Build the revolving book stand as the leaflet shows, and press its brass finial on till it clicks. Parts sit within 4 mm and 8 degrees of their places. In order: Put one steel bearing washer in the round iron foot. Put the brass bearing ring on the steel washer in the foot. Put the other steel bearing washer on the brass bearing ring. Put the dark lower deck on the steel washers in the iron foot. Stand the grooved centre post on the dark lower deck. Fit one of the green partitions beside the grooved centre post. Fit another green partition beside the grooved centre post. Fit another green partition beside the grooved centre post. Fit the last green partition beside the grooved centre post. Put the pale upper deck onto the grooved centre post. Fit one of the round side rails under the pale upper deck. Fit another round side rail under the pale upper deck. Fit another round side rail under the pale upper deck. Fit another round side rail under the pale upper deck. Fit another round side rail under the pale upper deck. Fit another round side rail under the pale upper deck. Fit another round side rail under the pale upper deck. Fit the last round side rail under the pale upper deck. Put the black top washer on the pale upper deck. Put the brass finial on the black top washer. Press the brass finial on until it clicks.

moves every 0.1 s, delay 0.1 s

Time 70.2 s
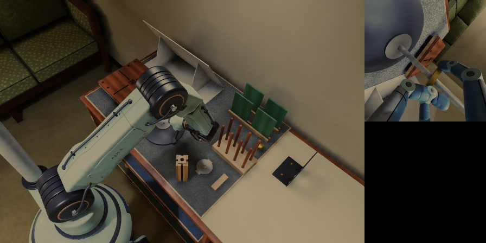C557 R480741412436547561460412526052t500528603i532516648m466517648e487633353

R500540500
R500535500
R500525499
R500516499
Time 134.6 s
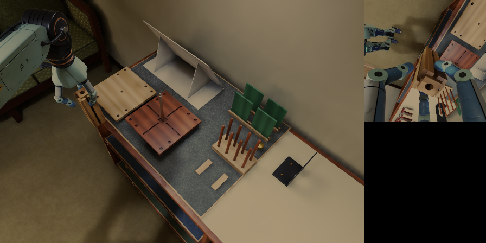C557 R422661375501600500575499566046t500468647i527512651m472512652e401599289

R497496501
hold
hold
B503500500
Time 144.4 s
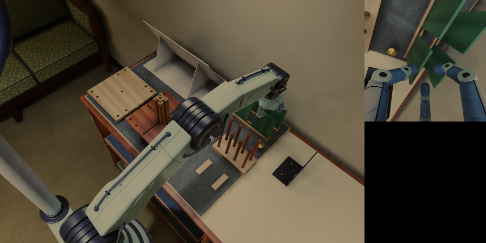C557 R585721406522595521569469565032t500477647i521512647m479512647e507641337

R503510501t500506500i496497500m505497500
R502510501500501500500t500506500i496497500m505497500
R501511500t500506500i496497500m505497500
R500510500t500506500i495498500m505497500
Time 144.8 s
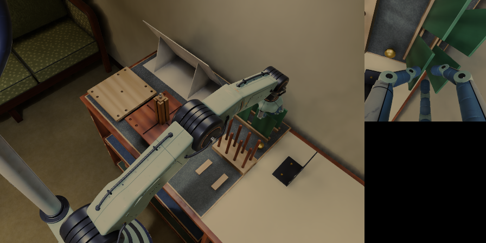C557 R586726406522595521570469565019t500484647i517509647m485509647e508644338

R500509500t500506500i495498500m505497500
R500508500t500506500i495498500m505497500
R499508500t500500499i495497499m506496499
R499507501t500499499i495496500m506495499
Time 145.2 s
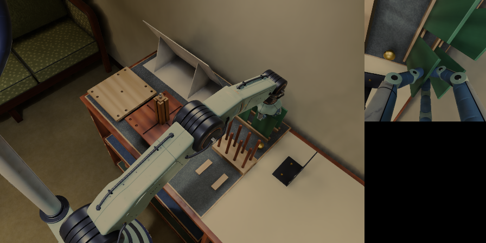C557 R585729406522595521570469565010t500488648i511508647m490508648e508645338

R499506501i495496500m506495499
Ri496496500m505495499
Ri495495499
Rt500511494i487491491m514491490
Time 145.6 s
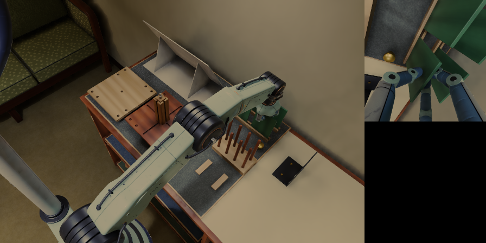C557 R585731406522595521570469565005t500485647i507505648m494505648e508645339

Rt500522488i475485480m525484479
Rt500529481i468481468m533480467
hold
R501498500i469481470
R501490500
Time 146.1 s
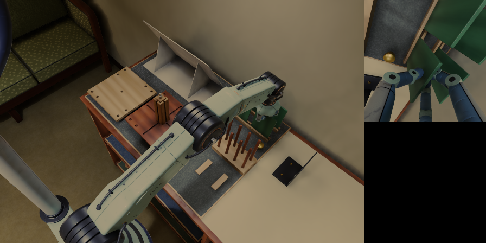C557 R585731406522595521570470565001t500488646i505504646m495504647e508646339

R500481500
R499473500
R497468498
R489463493
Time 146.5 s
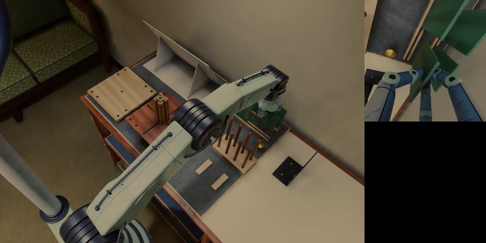C557 R585722406522595521570469565000t500488646i505504646m496504646e507643338

R481457487499500501500
R475455484498500502500
R473455483497500503500
R473455483497500503500
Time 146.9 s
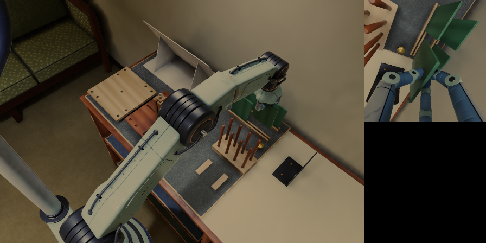C557 R575701400521596519570472565000t500488646i505504646m496504646e498623331

R473456484497500503500
R470457487497500503500
R466459490497500504500
R461462496497500504500
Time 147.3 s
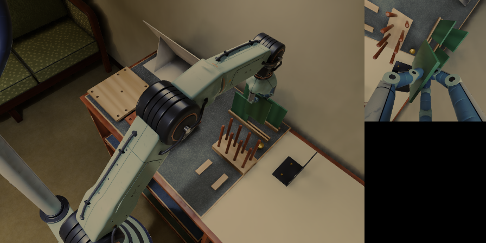C557 R562682394517597516571477566000t500488646i505504646m496504646e488611324

R458466501496500504500
R455472507496500504500
R453477512497500504500
R451481517497500504500
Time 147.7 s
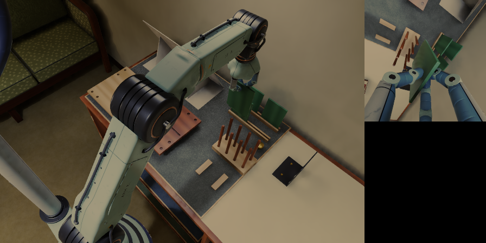C557 R543669396512599511572483567000t500488646i505504646m496504646e479604322

R451485521497500504500
R452490524497500504500
R452493525497500503500
R452495525497500503500
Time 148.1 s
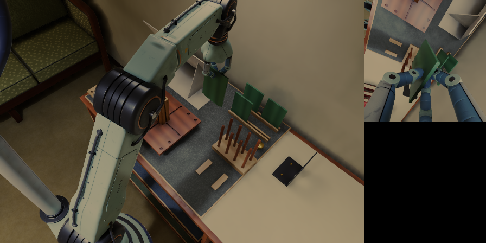C557 R521664406508599507573489568000t500488646i505504646m496504646e472603326

R452495526498500503500
R452496527498500503500
R452497527
R452499526499500502500
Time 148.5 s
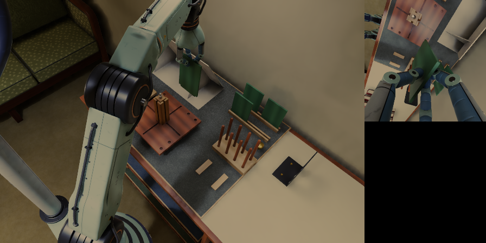C557 R503663416505600504573494568000t500488646i505504646m496504646e467605332

R451500524
R451504523
R451509521
R453517517
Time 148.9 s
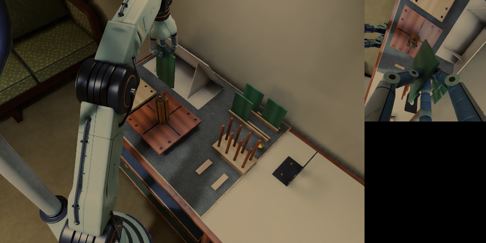C557 R481664426504600503573495568000t500488646i505504646m496504646e460608339

R457523512
R469525505
R481523500
R491514499
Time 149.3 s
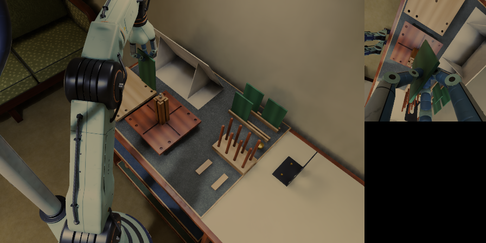C557 R465674430504600503573495568000t500488646i505504646m496504646e453609342

hold
hold
hold
R503504498503501497500
R505508497505502494500
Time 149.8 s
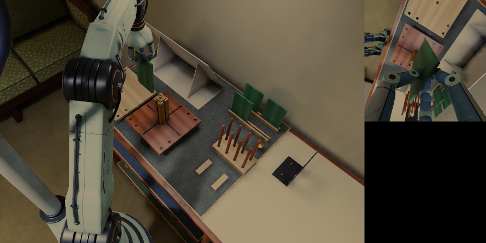C557 R464676430504600504573494568000t500488646i505504646m496504646e452608340

R503506497504501495500
hold
hold
R502505500
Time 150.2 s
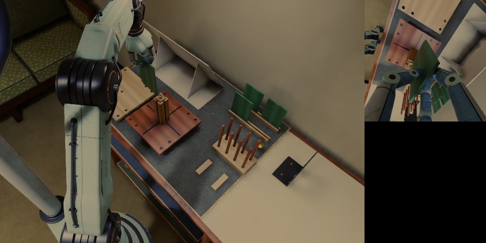C557 R465678429510599508574487566000t500488646i505504646m496504646e451606338

R503510499
R502512499
R500510500
R500506500
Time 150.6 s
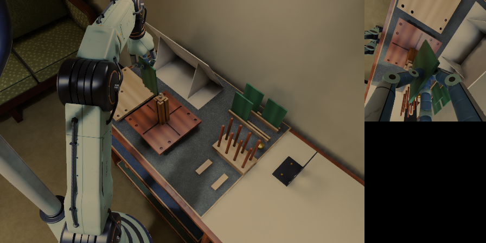C557 R466682429510599508574487566000t500488646i505504646m496504646e452606338

hold
hold
hold
R500514500
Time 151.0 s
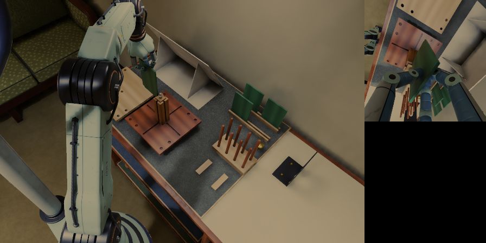C557 R466683429510599508574487566000t500488646i505504646m496504646e452606338

R500529500
R500537500
R500538500501500501500
R500539499
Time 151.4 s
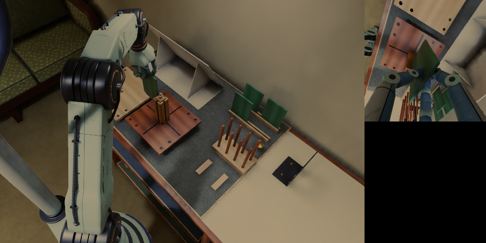C557 R466696429510599508574487566000t500488646i505504646m496504646e452608340

R501540499501500501500
R501538500
R500534500
R500523499
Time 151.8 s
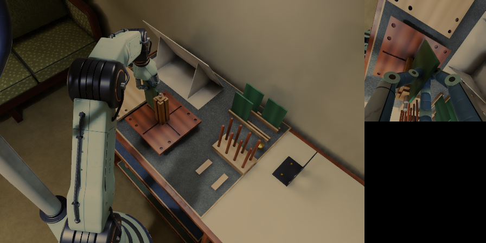C557 R466714429509599509574488566000t500488646i505504646m496504646e453613345

R500514500
R500508500500500499500
R500506500499500498500
hold
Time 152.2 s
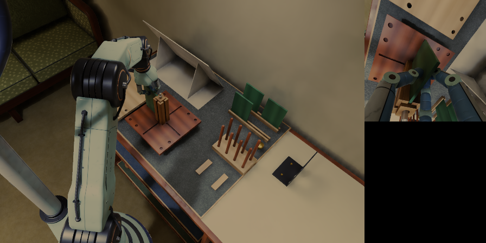C557 R466718429510599509574487566000t500488646i505504646m496504646e453614347

Rm531481469
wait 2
R500501500499500500500t500514492i483490487m518489487
Rt500499500i499500500m501500500
Rt500498500i502501500m498501500
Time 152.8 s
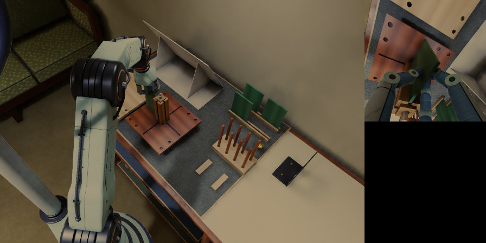C557 R466719429510599508574487566000t500488646i505504646m496504646e453615347

Rt500497500i503502500m497502500
Rt500490500i510506499m488506499
R500500500t500484500i514507500m485508500
Rt500489500
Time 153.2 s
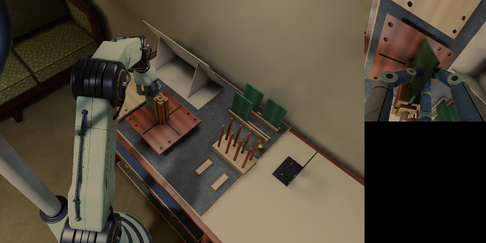C557 R466719429510599507574487566011t500482646i510506646m491506646e453615347

Rt500498500
Ri503502500
Rm498500500
hold
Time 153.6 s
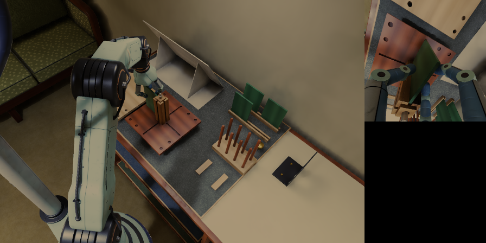C557 R466719428510599508574487566035t500474646i522513646m478513647e453615347

hold
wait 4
R502484500t500498500i502501500m499501500
R505467499
R518460496
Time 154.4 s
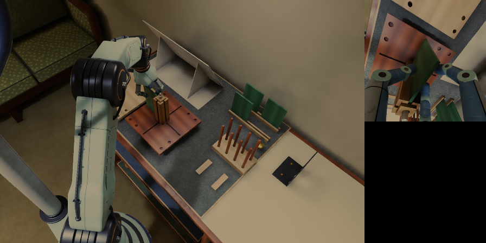C557 R466717429510599508574487566036t500474646i522513646m477513647e453614347

R534464494
R546473495500500500500
R551486496501500499500
R554496498502500498500
